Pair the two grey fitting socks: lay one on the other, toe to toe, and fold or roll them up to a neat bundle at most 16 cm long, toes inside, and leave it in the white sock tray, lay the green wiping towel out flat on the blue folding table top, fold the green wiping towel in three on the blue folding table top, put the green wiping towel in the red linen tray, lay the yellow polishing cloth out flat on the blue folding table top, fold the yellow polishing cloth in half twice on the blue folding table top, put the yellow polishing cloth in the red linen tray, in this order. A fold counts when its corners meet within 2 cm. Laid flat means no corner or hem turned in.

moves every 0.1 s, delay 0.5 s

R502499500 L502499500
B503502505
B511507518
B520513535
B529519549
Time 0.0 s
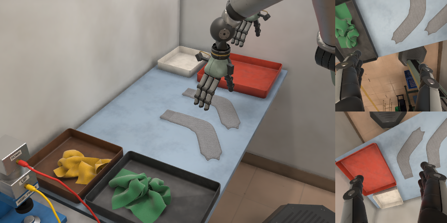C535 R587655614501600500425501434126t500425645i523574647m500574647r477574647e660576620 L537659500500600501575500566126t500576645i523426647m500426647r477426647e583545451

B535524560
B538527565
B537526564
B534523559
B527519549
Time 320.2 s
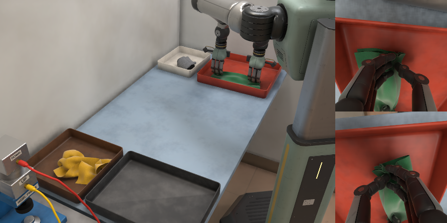C535 R613730650500600501452501412000t500488643i523497644m500505648r477494643e673614643 L567730675499600501548500588002t500516644i523500645m500496648r477501646e536616621

R504497500500501500500 L501496500500501500500
R505495500 L502496500
R505494501 L502496501
R505494502 L502495502
R505495503t500510496 L502496503
R505498504499500499500 L503498504
R505500505 L504500505
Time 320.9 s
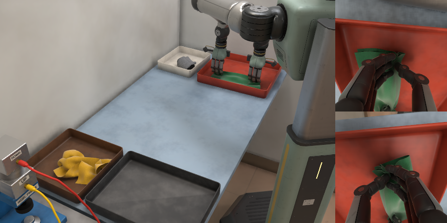C535 R614728651500600501452501412000t500488643i523496644m500505648r477494644e674613643 L567729675499600500548500587002t500516644i523501645m500496648r477501646e536616621

R505501505 L503500505
R505502505 L503500504
R504502504 L503500503
R504502503 L502501503
R503501502
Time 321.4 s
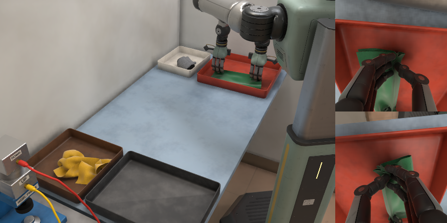C535 R616727653501600500452500412000t500488643i523496643m500505648r477494644e675612644 L568728678499600501548500587002t500516644i523501645m500496648r477501646e538616623

R502501501 L501500500
hold
hold
hold
R501497497500501501500 L500497498
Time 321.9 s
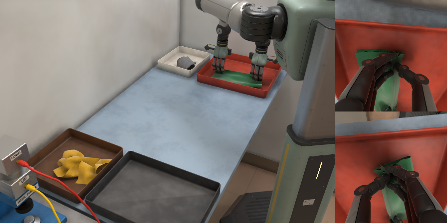C535 R617728655501600500452500412000t500488643i523496643m500505648r477494644e676613644 L569729680499600500548500587002t500516644i523501645m500496648r477501646e540617624

R500495496e500495500 L499495496
R498492495499502501500 L497492494
R497490493498502501500 L496490492
R497488492498502501500i500499500 L497489492
R498488493498502501500 L498490492499500500500
R498489493498502502500 L497490492
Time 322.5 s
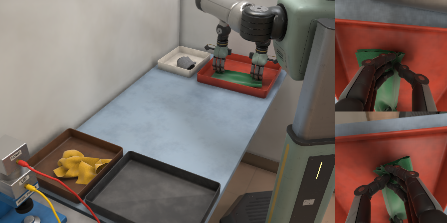C535 R617728655500600500451500413000t500488643i523496643m500505648r477494644e677612644 L569728679499600501548500587002t500515644i523501645m500496648r477501646e539616623

R498490493498502502500 L497490492
R497489493497503502500 L497490492
R496489492497503502500 L497490492499500501500e498491499
R497489492496504503500 L497489492
R498490493495504504500 L497489492498500502500
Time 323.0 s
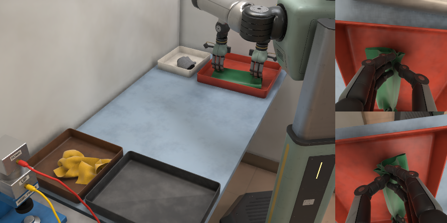C535 R615721651497600496448495415000t500488643i523495644m500505648r477495644e678609644 L567723675499600500549500587002t500515644i523501645m500496648r477501646e535613621

R498490493495505505500 L497489492497500502500
R498490493495505504500 L498489493497500502500
R498489493494505504500 L498490492497500502500
R498489493494505504500 L497490492497500501500
R498490493495505505500 L496489493497500501500
